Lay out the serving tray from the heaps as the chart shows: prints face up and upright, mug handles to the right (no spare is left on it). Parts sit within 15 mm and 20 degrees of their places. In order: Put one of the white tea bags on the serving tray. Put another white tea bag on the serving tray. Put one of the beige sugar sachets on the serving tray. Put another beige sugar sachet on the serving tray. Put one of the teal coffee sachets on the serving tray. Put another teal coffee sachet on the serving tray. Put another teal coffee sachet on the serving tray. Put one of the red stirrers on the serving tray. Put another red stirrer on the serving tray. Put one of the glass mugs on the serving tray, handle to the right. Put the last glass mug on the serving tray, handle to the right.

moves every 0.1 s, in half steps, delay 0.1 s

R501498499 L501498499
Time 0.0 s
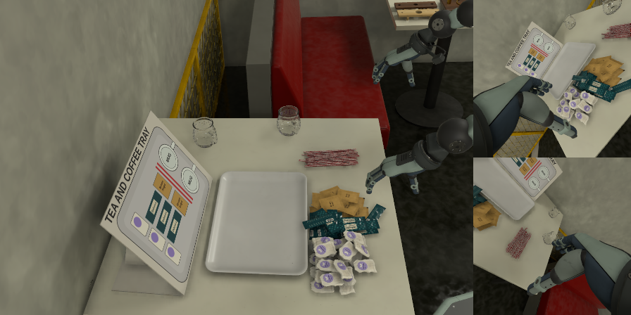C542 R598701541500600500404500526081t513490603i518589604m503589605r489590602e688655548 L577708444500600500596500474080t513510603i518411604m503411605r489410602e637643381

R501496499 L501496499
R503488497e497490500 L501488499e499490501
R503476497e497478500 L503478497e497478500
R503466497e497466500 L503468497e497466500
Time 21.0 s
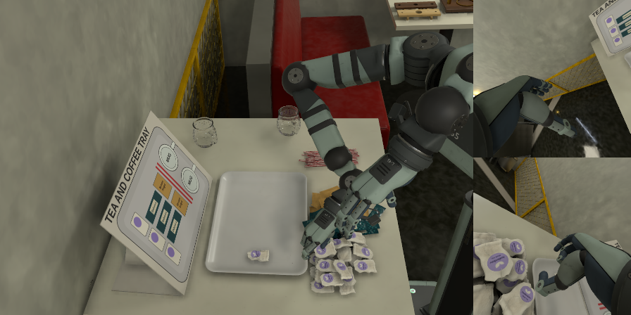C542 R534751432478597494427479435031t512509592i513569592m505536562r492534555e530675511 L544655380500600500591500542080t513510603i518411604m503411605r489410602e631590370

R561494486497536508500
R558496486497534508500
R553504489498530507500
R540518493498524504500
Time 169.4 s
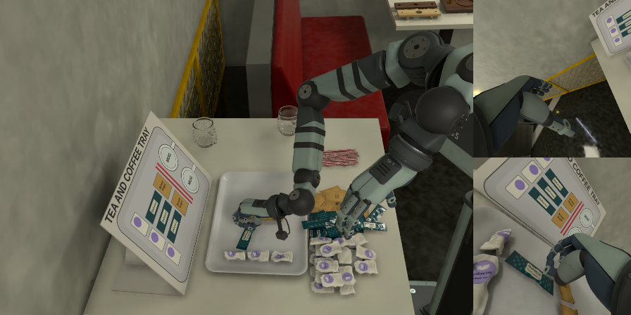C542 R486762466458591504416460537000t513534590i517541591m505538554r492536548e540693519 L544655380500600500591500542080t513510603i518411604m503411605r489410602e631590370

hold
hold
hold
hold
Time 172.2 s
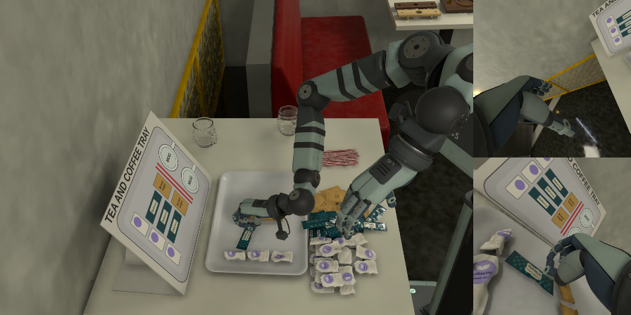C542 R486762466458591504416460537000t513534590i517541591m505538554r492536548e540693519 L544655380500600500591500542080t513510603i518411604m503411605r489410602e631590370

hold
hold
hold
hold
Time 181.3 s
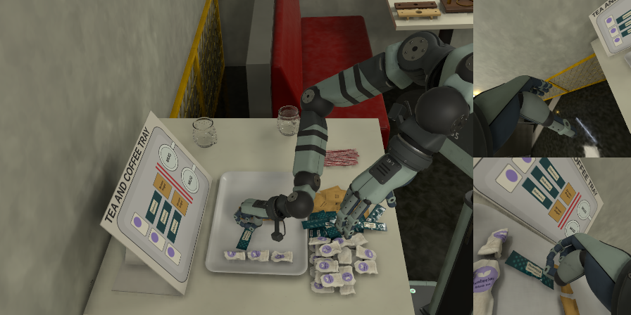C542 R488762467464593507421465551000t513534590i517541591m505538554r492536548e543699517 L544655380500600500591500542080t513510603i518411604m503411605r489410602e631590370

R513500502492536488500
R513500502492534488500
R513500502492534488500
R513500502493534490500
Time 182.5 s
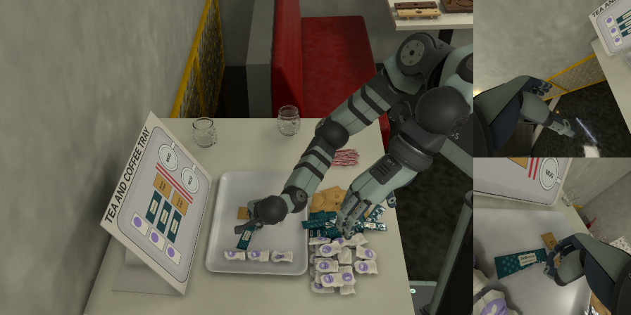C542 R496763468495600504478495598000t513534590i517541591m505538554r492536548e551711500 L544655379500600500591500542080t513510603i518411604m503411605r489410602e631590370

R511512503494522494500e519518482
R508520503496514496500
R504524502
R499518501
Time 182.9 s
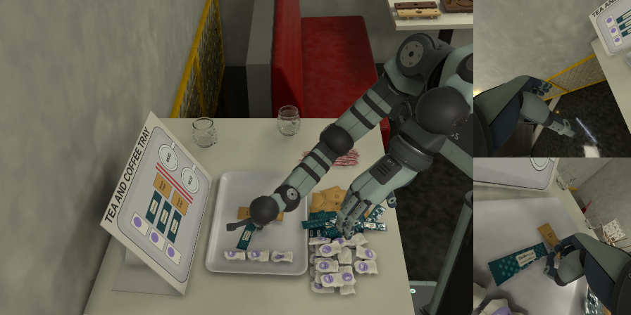C542 R498766468500600500495500600000t513534590i517541591m505538554r492536548e554714496 L544655380500600500591500542080t513510603i518411604m503411605r489410602e631590370

R490508501
R487500501i500495497
R489498503
R490498504
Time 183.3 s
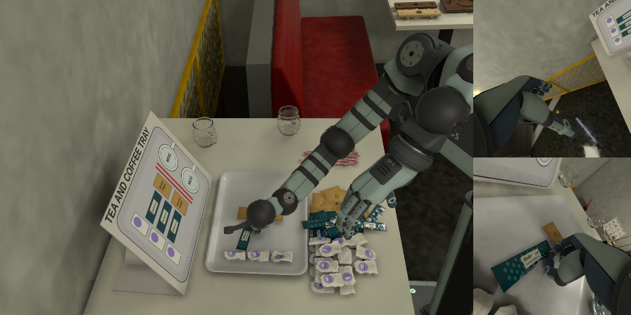C542 R496769468500600500495500600000t513534590i517541591m505538554r492536548e553714494 L544655379500600500591500542080t513510603i518411604m503411605r489410602e631590370

R491498503
R496490501
R504482499i501495497
R508482500
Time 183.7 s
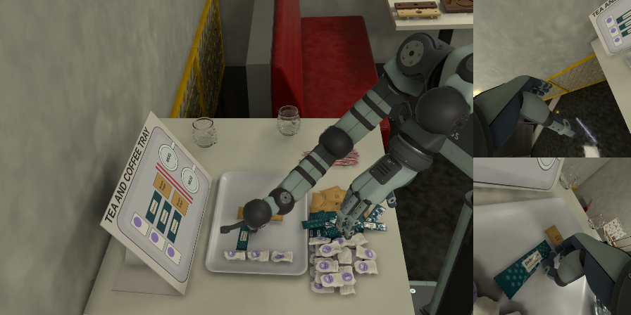C542 R494768468500600500495500600000t513534590i516541591m505538554r492536548e552713493 L544655379500600500591500542080t513510603i518411604m503411605r489410602e631590370

R507490502
hold
Ri501497498
hold
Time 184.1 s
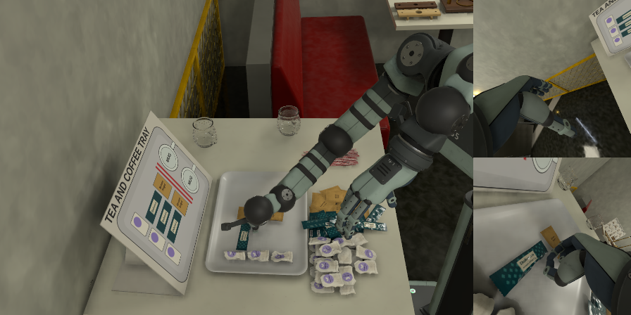C542 R495766468500600500495500600000t513533590i516541591m505538554r492536548e552713494 L544655380500600500591500542080t513510603i518411604m503411605r489410602e631590370

hold
Ri500497498
hold
hold
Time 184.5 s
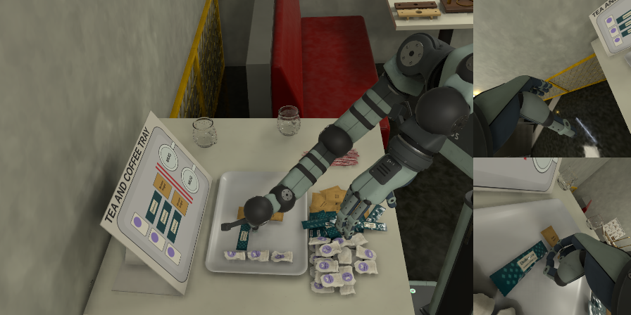C542 R495766468500600500495500600000t513534590i517541591m505538554r492536548e552713494 L544655379500600500591500542080t513510603i518411604m503411605r489410602e631590370

hold
hold
hold
hold
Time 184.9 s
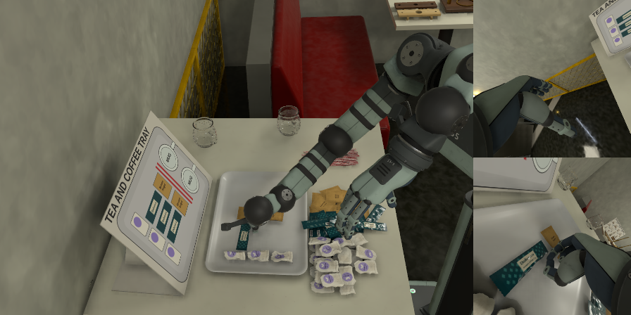C542 R495766468500600500495500600000t513534590i517541591m505538554r492536548e552713494 L544655379500600500591500542080t513510603i518411604m503411605r489410602e631590370

hold
hold
hold
hold
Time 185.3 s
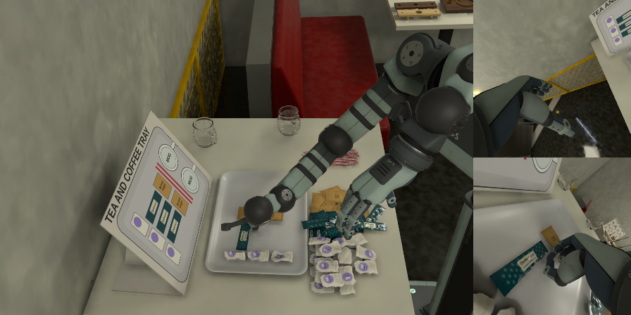C542 R495766468500600500495500600000t513534590i517541591m505538554r492536548e552713494 L544655379500600500591500542080t513510603i518411604m503411605r489410602e631590370

hold
hold
hold
hold
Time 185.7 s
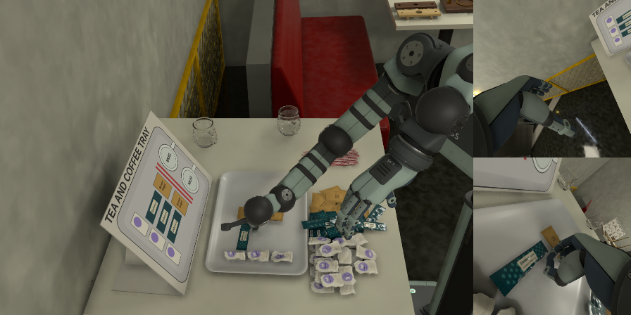C542 R495766468500600500495500600000t513534590i517541591m505538554r492536548e552713494 L544655379500600500591500542080t513510603i518411604m503411605r489410602e631590370

hold
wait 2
R503490500503486500500
R506482500503472500500
R508478500501466501500
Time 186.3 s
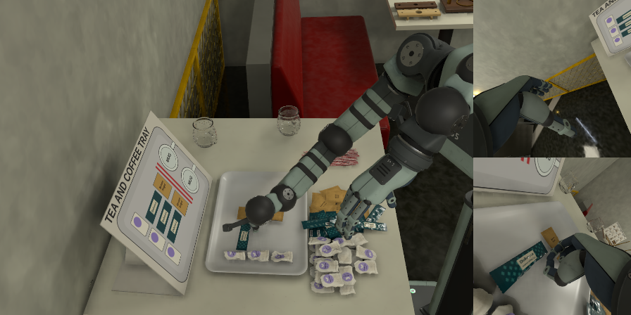C542 R495765468500600501488499599000t513534590i517541591m505538554r492536548e552713495 L544655379500600500591500542080t513510603i518411604m503411605r489410602e631590370

R510478502501464501500
R510480502503462500500
R511482500503462500500
R511484500501462501500
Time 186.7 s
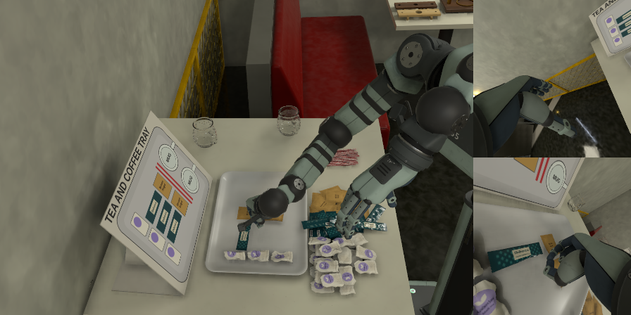C542 R497761468499600503461497592000t513534590i517541591m505538554r492536548e554714504 L544655380500600500591500542080t513510603i518411604m503411605r489410602e631590370

R511486500503462503500
R511486500503464503500
R514488500503464503500
R514490500501462504500
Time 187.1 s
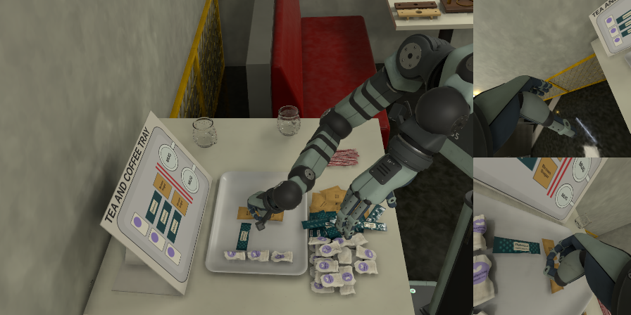C542 R499758468496600504437495577000t513534590i517541591m505538554r492536548e555713513 L544655380500600500591500542080t513510603i518411604m503411605r489410602e631590370

R516490502500462503500
R516490502500462503500
R516492502501462504500
R517492500503462503500
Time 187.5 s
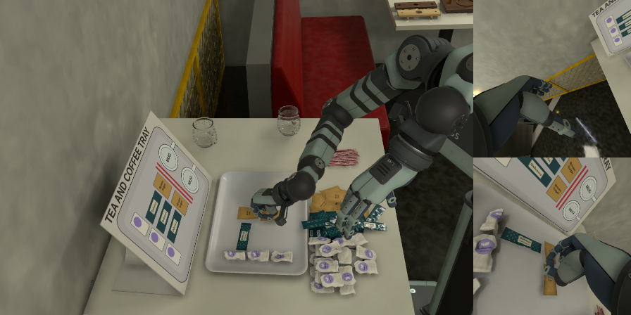C542 R502756468493600503417492556000t513534590i517541591m505538554r492536548e558711522 L544655380500600500591500542080t513510603i518411604m503411605r489410602e631590370

R517492500503462503500
R516490502501464504500
R517492500501464504500
R517492500503462503500
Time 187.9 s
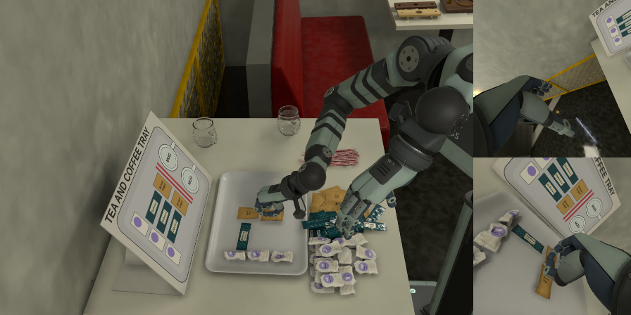C542 R505754469489599503405489530000t513534590i517541591m505538554r492536548e560708531 L544655380500600500591500542080t513510603i518411604m503411605r489410602e631590370

R516492502503462503500
R516492502500466503500
R513492502500472503500e521494525
R508494500501484501500e515500513
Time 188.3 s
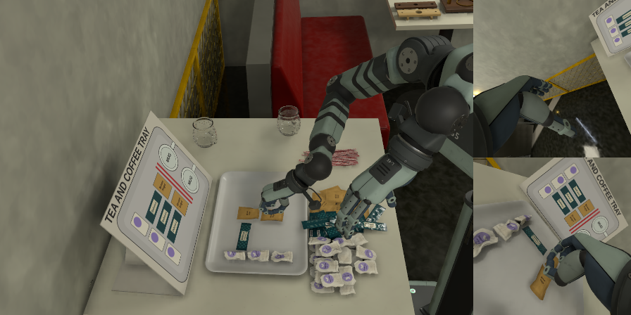C542 R508753469487599500401487503000t513534590i517541591m505538554r492536548e563704539 L544655380500600500591500542080t513510603i518411604m503411605r489410602e631590370

R504498499500494500500
R501498499
hold
hold
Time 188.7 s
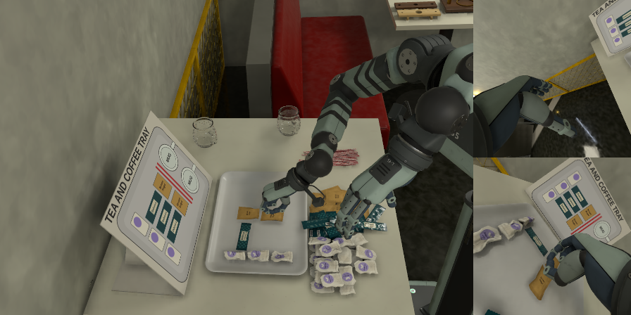C542 R508753469487599500401487498000t513534590i517541591m505538554r492536548e565704541 L544655380500600500591500542080t513510603i518411604m503411605r489410602e631590370

hold
Re487490501
Re476480501
Re475480499
Re475482497
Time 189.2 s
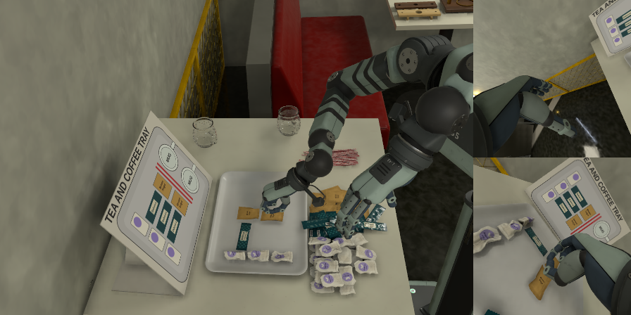C542 R508752469486599500401486499000t513534590i517541591m505538554r492536548e562702541 L544655380500600500591500542080t513510603i518411604m503411605r489410602e631590370

Re473482495
Re473480492
Re471478489
Re469476488
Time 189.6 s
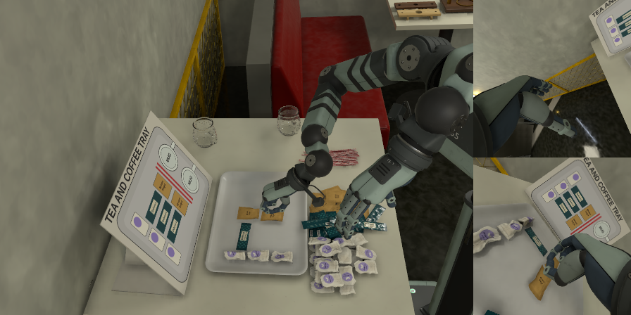C542 R508752469486599500401486499000t513534590i517541591m505538554r492536548e556697540 L544655380500600500591500542080t513510603i518411604m503411605r489410602e631590370

Re468476486
Re468474484
Re466472482
Re465468481
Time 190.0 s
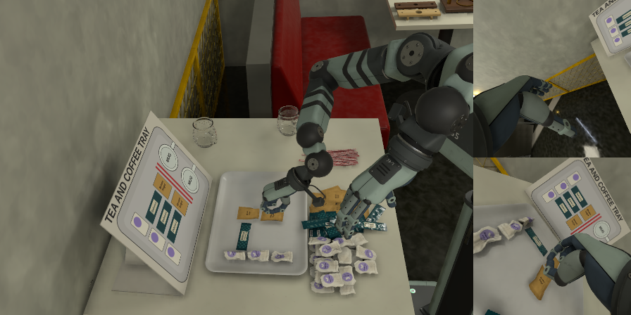C542 R508752469486599500401486498000t513534590i517541591m505538554r492536548e549691538 L544655380500600500591500542080t513510603i518411604m503411605r489410602e631590370

Re467466479
Re468466478
Re468464475
Re468462472
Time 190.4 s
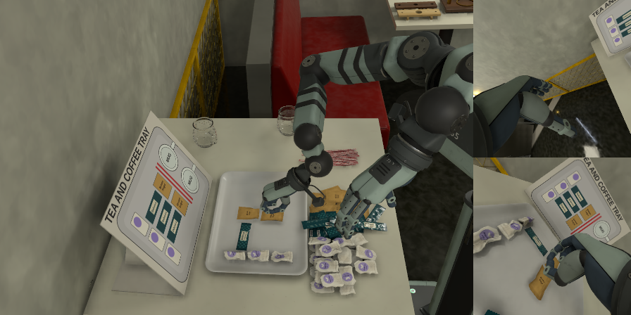C542 R508753469486599500401486499000t513534590i517541591m505538554r492536548e542683534 L544655380500600500591500542080t513510603i518411604m503411605r489410602e631590370

Re470460471
Re471456467
Re470454462
Re473454460
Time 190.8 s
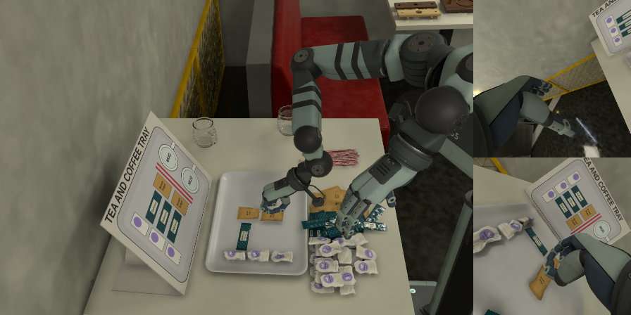C542 R508753469486599500401486499000t513534590i517541591m505538554r492536548e536674528 L544655380500600500591500542080t513510603i518411604m503411605r489410602e631590370

Re473450454
Re481462460
hold
hold
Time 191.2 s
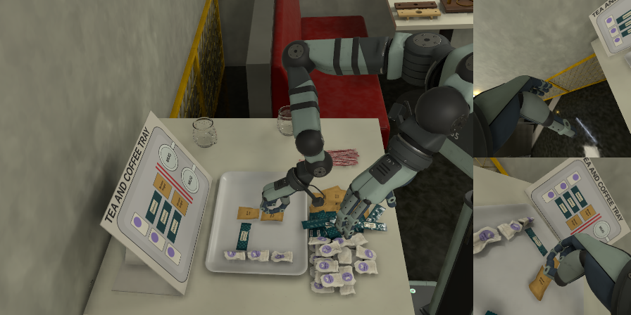C542 R508752469486599500401486499000t513534590i517541591m505538554r492536548e530664520 L544655380500600500591500542080t513510603i518411604m503411605r489410602e631590370

hold
hold
R517500500501510501500e494516459
R534502495501520501500t502501499i500501499m500500501r500499501e481524413
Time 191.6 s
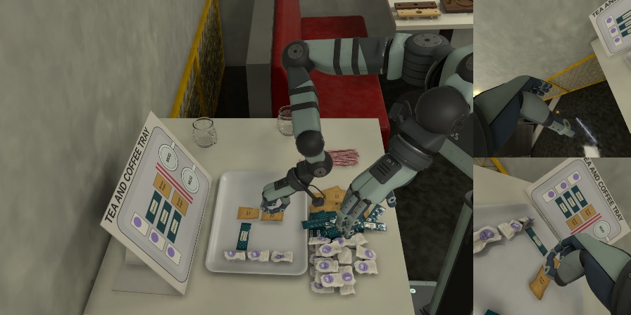C542 R508753469487599500401487499000t513534590i517541591m505538554r492536548e530664519 L544655380500600500591500542080t513510603i518411604m503411605r489410602e631590370

R539502485500518500500t502494501i499509500m500499504r500499504e479482365
R527496494503518503500t502488501i499515501m500500505r500499505e486448345
R515490505506518506500t501488501i499514501m500500505r500499505e503452364
R518494505504518504500i498509500m500500505r500499504e511472393
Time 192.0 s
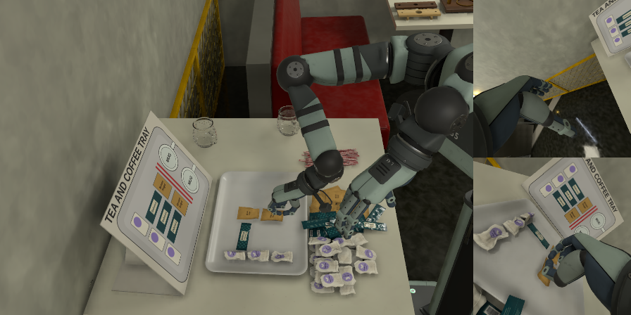C542 R514753468486599502402486511000t514530591i516548591m505537558r492535552e526661495 L544655379500600500591500542080t513510603i518411604m503411605r489410602e631590370

R527498502503518503500i498504500e520482399
R540498501504526502500e535484383
R548496498506534503500e545490382
R552496497504538504500e551496399
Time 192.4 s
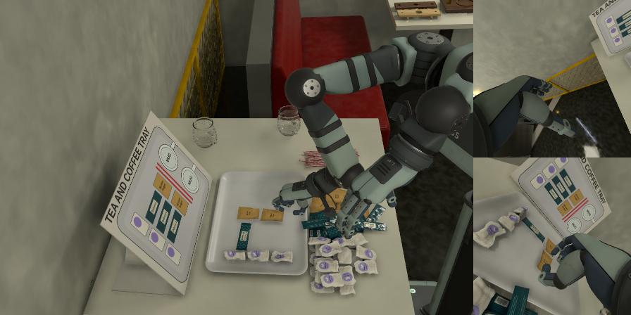C542 R520753468485599507405484526013t514521591i514558592m505537562r492534555e531656470 L544655380500600500591500542080t513510603i518411604m503411605r489410602e631590370

R554496496504538504500e550498416
R554498499506538503500e550496431
R552498500506538503500e545494443
R552498500504536504500e542496452
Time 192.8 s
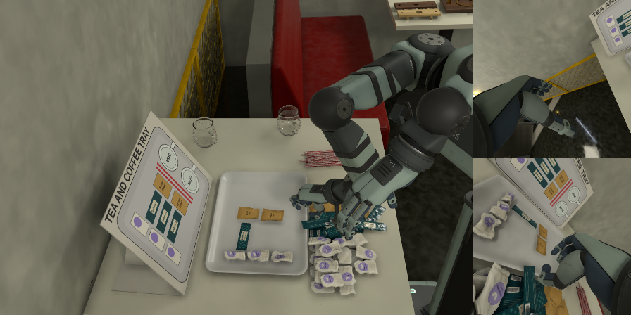C542 R531752468485598515417479551013t514521591i514558592m505537562r492534555e542655451 L545655379500600500591500542080t513510603i518411604m503411605r489410602e631590370

R554498499503536503500e536496463
R552498497503536503500e536492466
R551498498506536503500e526500475
R550496500506536503500e510506488
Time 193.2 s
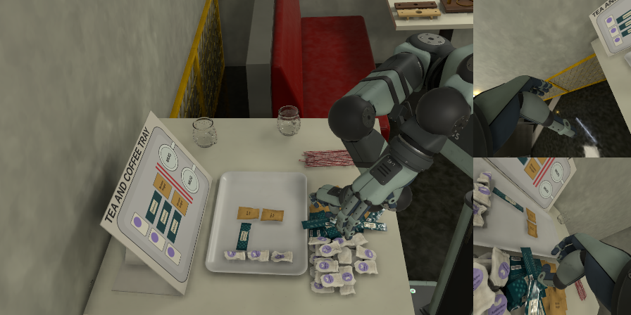C542 R542752467487597521434476571013t514521591i514558592m505537562r492534555e551654442 L545655379500600500591500542080t513510603i518411604m503411605r489410602e631590370

R551498501503538503500
R550498500503538503500
R551500498504536504500
R551498498504536504500e512504489
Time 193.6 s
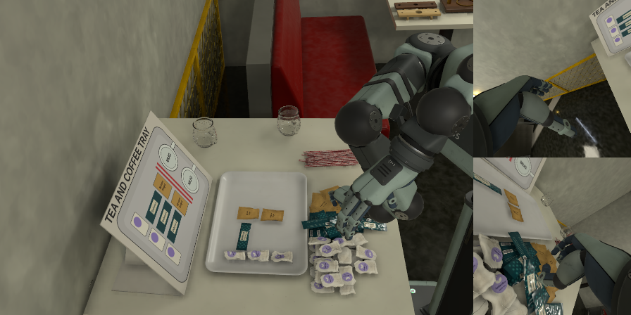C542 R553751466491596527457472586013t514521591i514558592m505537562r492534555e552656440 L545655379500600500591500542080t513510603i518411604m503411605r489410602e631590370

R552498500503536503500e510498490
R551498498503536503500e501504499
R550500500504536502500e491516505
R542506501504536502500
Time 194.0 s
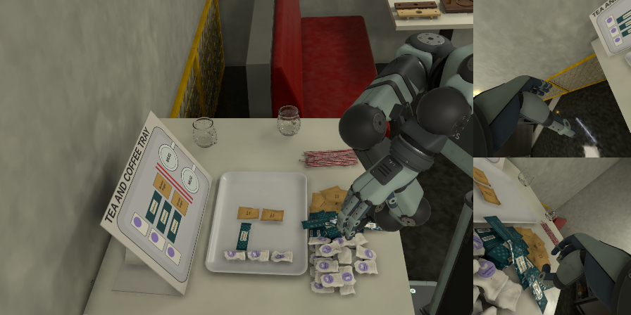C542 R565751466496595531483468593013t514521591i514558592m505537562r492534555e554657439 L545655379500600500591500542080t513510603i518411604m503411605r489410602e631590370

R535514502503534503500
R531526504503522503500
R524536502501512501500
R513538502
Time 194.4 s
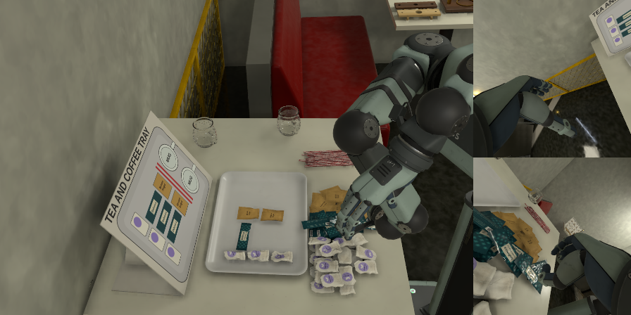C542 R573754466502594535505465594013t514521591i514558592m505537562r492534555e552663441 L544655379500600500591500542080t513510603i518411604m503411605r489410602e631590370

R506532503
R500518503
R500508503
hold
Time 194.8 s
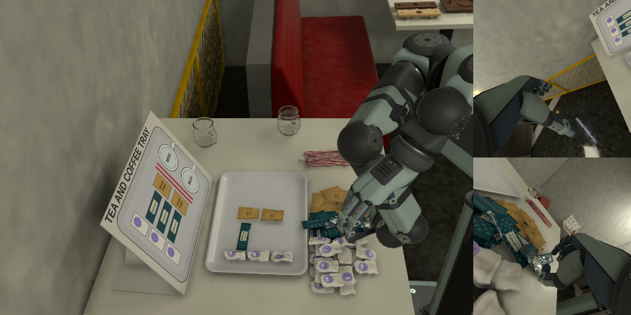C542 R575761466503594535507465593013t514521591i514558592m505537562r492534555e554669440 L545655379500600500591500542080t513510603i518411604m503411605r489410602e631590370

hold
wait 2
R500498503
R498498504
hold
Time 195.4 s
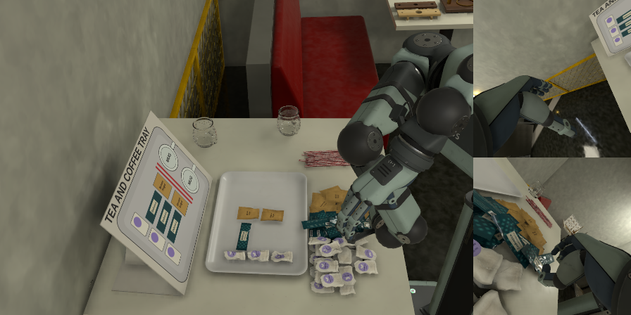C542 R574761466503594534507465594013t514521591i514558592m505537562r492534555e554669440 L545655379500600500591500542080t513510603i518411604m503411605r489410602e631590370

hold
R501510501
R501520499
R501520499
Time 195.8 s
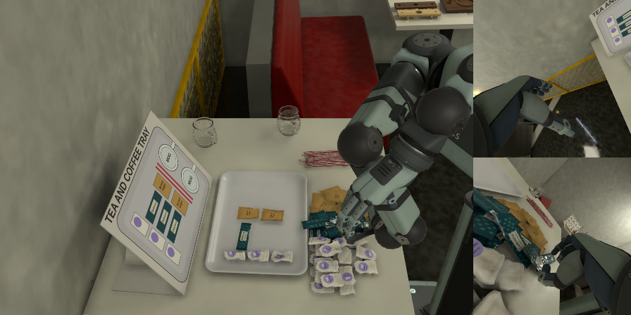C542 R574762466503594534507465594013t514521591i514558592m505537562r492534555e554670440 L545655379500600500591500542080t513510603i518411604m503411605r489410602e631590370

R501518501
R501516501
R501514501t500502500i500498500
R501510504t500502499
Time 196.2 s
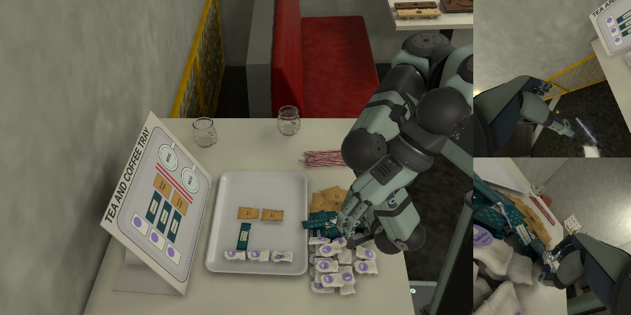C542 R574766465503594535507465594013t514521591i514558592m505537562r492534555e556673439 L545655379500600500591500542080t513510603i518411604m503411605r489410602e631590370

Rt500504499i500496499m500500498r500500498
R501502504t500502500i500498500m499500500r500501500
Rt500503500i500495500m500500501r500500501
R501502501i500495500m500500501r500500501
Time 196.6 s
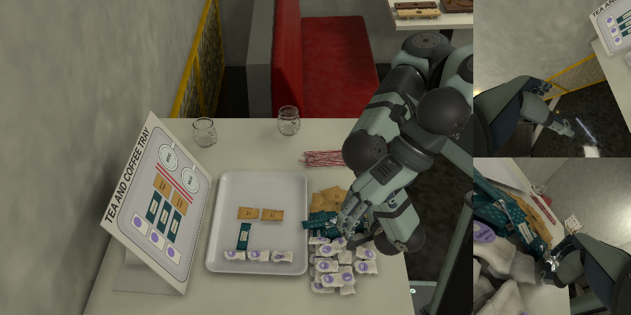C542 R574767466503594534507465594009t514524590i515555591m505537562r492534555e557674439 L545655379500600500591500542080t513510603i518411604m503411605r489410602e631590370

R500502500t500503500
R500502497i501495500e498506504
Rt500503500i501495500e497506506
hold
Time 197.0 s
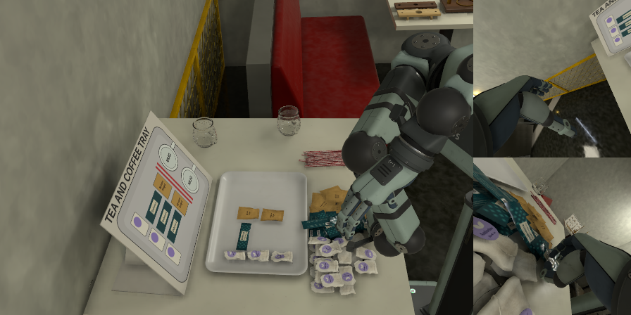C542 R574768465503594534507465594003t514527591i515549592m505537562r492534556e557675440 L545655379500600500591500542080t513510603i518411604m503411605r489410602e631590370

Rt500503500i500495500
Rt500503500i500495500
Rt500504500
Rt500504500i501495499
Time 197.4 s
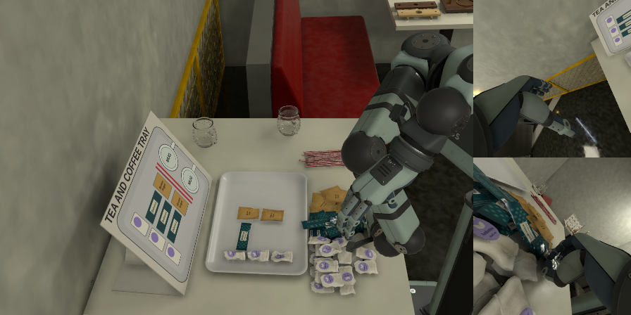C542 R574768465503594534507466594000t514530591i516544592m505537562r492534556e557676440 L545655379500600500591500542080t513510603i518411604m503411605r489410602e631590370

Rt500504500i501496498
Rt500505499
Rt500505499
Rt500506499
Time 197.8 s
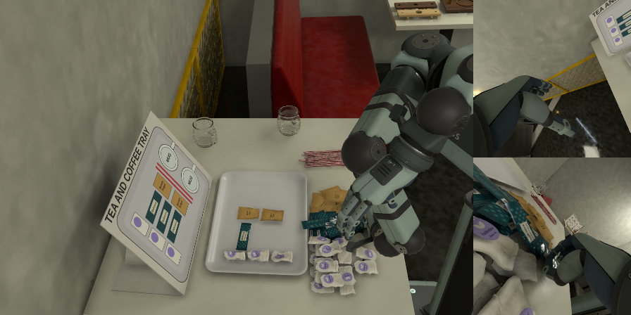C542 R574768465503594534507466594000t514533591i516542592m505537562r492534556e557676440 L545655379500600500591500542080t513510603i518411604m503411605r489410602e631590370

hold
R501496501t500506499
R501488501t501506499i500496498
R501482501t501503498i500498498
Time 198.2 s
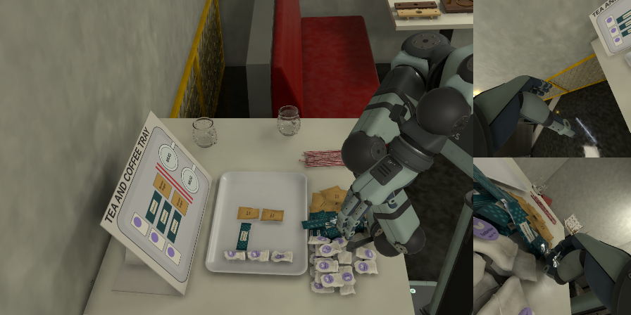C542 R574767465503594534507465594000t514535592i516543592m505537562r492534556e557676440 L545655379500600500591500542080t513510603i518411604m503411605r489410602e631590370

R500480503497500500500t502505496i501495496m500500498r500500499
R501474504496500501500t502507495i502493495m500500497r500500497
R500464503493500501500
R501462501492500500500i501494497m500500497
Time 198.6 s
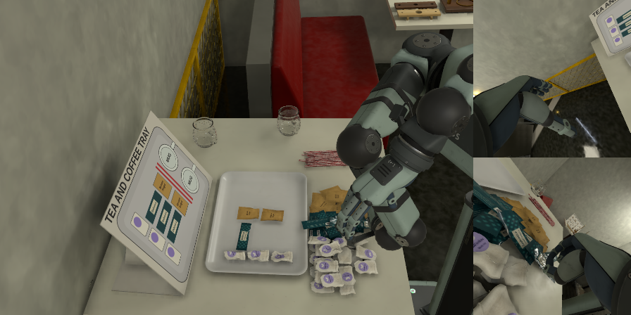C542 R574762465502595532507468594000t514535591i516543592m505537560r492534554e554671441 L545655379500600500591500542080t513510603i518411604m503411605r489410602e631590370

R500466503492500500500m500500497r500500498
R501474504r500500498
R503486503t501506497i501495497m500500497r500500498
Rr500500498
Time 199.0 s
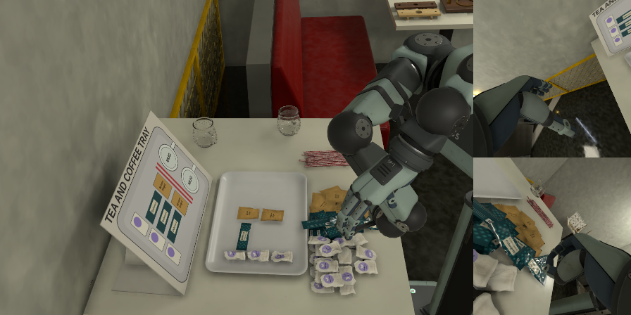C542 R574756465502596528507472596000t514535591i516543592m505537557r492534551e549664443 L544655379500600500591500542080t513510603i518411604m503411605r489410602e631590370

Rm500500498r500500498
Rm500501498r500501498
hold
Rr500501499
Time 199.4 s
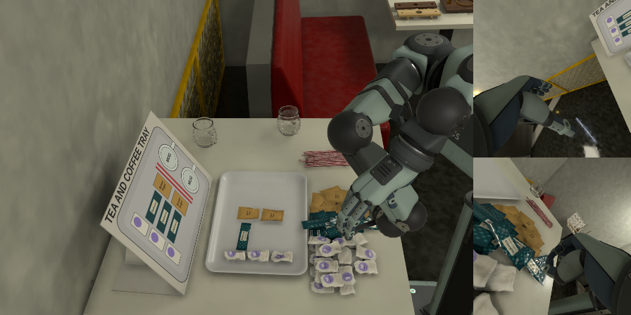C542 R574756465502596528507472596000t514535591i516543592m505537555r492534549e549664443 L545655379500600500591500542080t513510603i518411604m503411605r489410602e631590370

Rr500501499
hold
hold
hold
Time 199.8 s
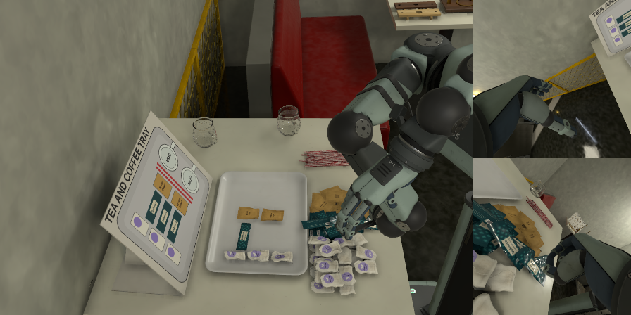C542 R574756465502596528507472596000t514535591i516543592m505538554r492535548e549664443 L545655379500600500591500542080t513510603i518411604m503411605r489410602e631590370

hold
hold
hold
hold
hold
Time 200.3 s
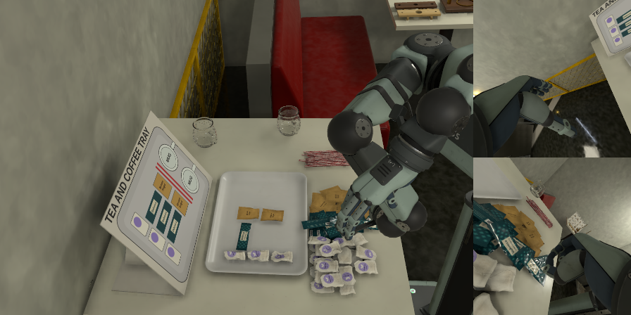C542 R574756465502596528507472596000t514535591i516543592m505538554r492536548e549664443 L545655379500600500591500542080t513510603i518411604m503411605r489410602e631590370

hold
hold
hold
hold
